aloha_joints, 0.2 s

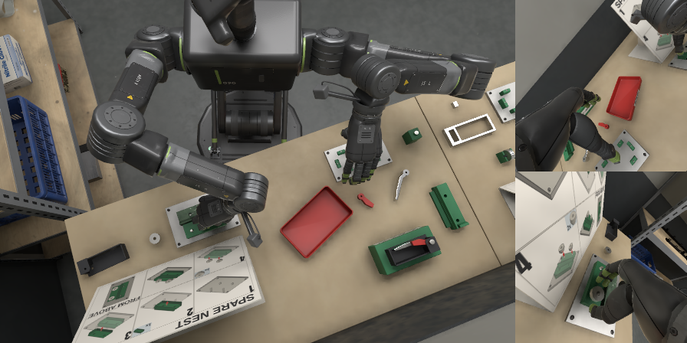R joints 130 5 -118 93 103 -99 151, 484 -66 58, 0 0 -100, 26 -96 0, 42, tips 15 18 124, 24 75 125, 6 76 125, -10 40 66, -21 39 59. L joints 129 72 -69 137 98 -101 67, 340 254 203, 0 0 -100, -100 -2 0, 96, tips 15 12 123, 21 -106 124, 4 -106 125, -13 -107 122, -28 -104 102. Torso joints 182. Base. Camera 574 45 1009, -23 0 -97, -1 100 0
[2.245, 1.251, -1.211, 2.397, 1.706, -1.769, 1.164, 1.00, 0.015, 0.012, 0.123, 0.021, -0.106, 0.124, 0.004, -0.106, 0.125, -0.013, -0.107, 0.122, -0.028, -0.104, 0.102, 2.272, 0.096, -2.062, 1.632, 1.799, -1.727, 2.631, 0.44, 0.015, 0.018, 0.124, 0.024, 0.075, 0.125, 0.006, 0.076, 0.125, -0.010, 0.040, 0.066, -0.021, 0.039, 0.059, 0.182, 0.000, 0.000, 0.000]

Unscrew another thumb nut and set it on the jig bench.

[2.247, 1.250, -1.209, 2.396, 1.709, -1.770, 1.165, 1.00, 0.015, 0.012, 0.123, 0.021, -0.106, 0.124, 0.004, -0.106, 0.125, -0.013, -0.107, 0.122, -0.028, -0.104, 0.102, 2.232, 0.043, -2.082, 1.467, 1.960, -1.818, 2.837, 0.45, 0.015, 0.018, 0.124, 0.024, 0.075, 0.125, 0.006, 0.076, 0.125, -0.010, 0.040, 0.066, -0.021, 0.039, 0.059, 0.182, 0.000, 0.000, 0.000]
